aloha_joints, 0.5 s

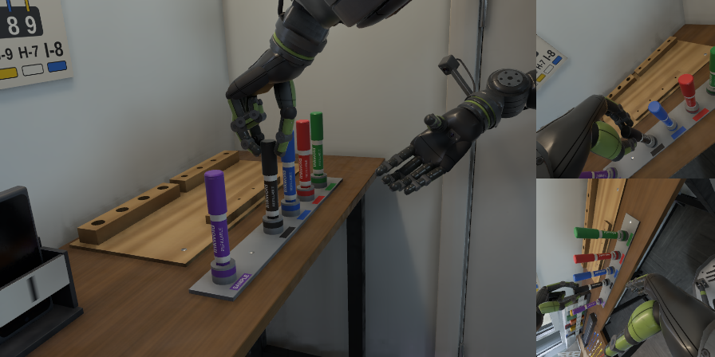R joints -22 11 -36 111 49 -38 77, 232 114 843, -6 100 8, 61 10 -79, 96, tips 15 -12 123, 21 106 124, 4 106 125, -13 107 122, -28 104 102. L joints -13 65 -17 137 17 -72 68, 336 307 876, -1 0 -100, -97 -24 1, 18, tips 15 -28 125, 24 -61 125, 6 -61 125, -10 -43 56, -22 -42 51. Torso joints 477. Camera -161 775 1045, 70 -65 -30, -70 -71 -6
[-0.236, 1.129, -0.298, 2.386, 0.299, -1.262, 1.178, 0.18, 0.015, -0.028, 0.125, 0.024, -0.061, 0.125, 0.006, -0.061, 0.125, -0.010, -0.043, 0.056, -0.022, -0.042, 0.051, -0.386, 0.191, -0.620, 1.937, 0.850, -0.659, 1.339, 1.00, 0.015, -0.012, 0.123, 0.021, 0.106, 0.124, 0.004, 0.106, 0.125, -0.013, 0.107, 0.122, -0.028, 0.104, 0.102, 0.477]

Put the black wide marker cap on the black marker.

[-0.236, 1.130, -0.298, 2.385, 0.299, -1.261, 1.178, 0.53, 0.015, -0.014, 0.125, 0.024, -0.079, 0.125, 0.006, -0.080, 0.125, -0.010, -0.042, 0.062, -0.021, -0.040, 0.057, -0.386, 0.190, -0.620, 1.937, 0.850, -0.659, 1.339, 1.00, 0.015, -0.012, 0.123, 0.021, 0.106, 0.124, 0.004, 0.106, 0.125, -0.013, 0.107, 0.122, -0.028, 0.104, 0.102, 0.477]
